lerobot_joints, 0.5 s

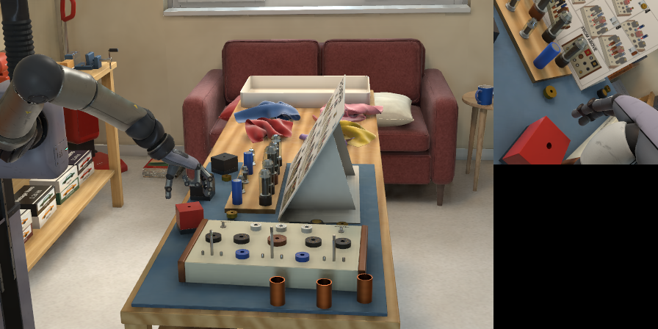R joints 142 41 37 132 -113 -40 78, 439 -68 100, 1 0 -100, 95 32 1, 74, tips 13 -4 104, 20 82 106, 5 83 105, -8 34 56. Torso joints 730. Base. Camera 803 -1705 718, -13 94 -31, 99 13 -3
{"j1.pos": 141.6, "j2.pos": 41.3, "j3.pos": 36.9, "j4.pos": 132.0, "j5.pos": -113.1, "j6.pos": -39.9, "j7.pos": 78.5, "grip.pos": 92, "thumb_x.pos": 12.6, "thumb_y.pos": -4.1, "thumb_z.pos": 104.3, "index_x.pos": 19.8, "index_y.pos": 82.2, "index_z.pos": 105.6, "middle_x.pos": 5.2, "middle_y.pos": 82.5, "middle_z.pos": 105.5, "ring_x.pos": -8.3, "ring_y.pos": 33.7, "ring_z.pos": 55.6, "t1.pos": 730.5, "forward.pos": 0.0, "left.pos": 0.0, "turn_left.pos": 0.0}

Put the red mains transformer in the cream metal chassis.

{"j1.pos": 138.8, "j2.pos": 41.4, "j3.pos": 35.9, "j4.pos": 131.2, "j5.pos": -116.2, "j6.pos": -37.9, "j7.pos": 78.2, "grip.pos": 91, "thumb_x.pos": 12.8, "thumb_y.pos": -3.5, "thumb_z.pos": 104.6, "index_x.pos": 19.8, "index_y.pos": 82.2, "index_z.pos": 105.6, "middle_x.pos": 5.2, "middle_y.pos": 83.1, "middle_z.pos": 105.2, "ring_x.pos": -8.5, "ring_y.pos": 33.7, "ring_z.pos": 56.0, "t1.pos": 730.4, "forward.pos": 0.0, "left.pos": 0.0, "turn_left.pos": 0.0}
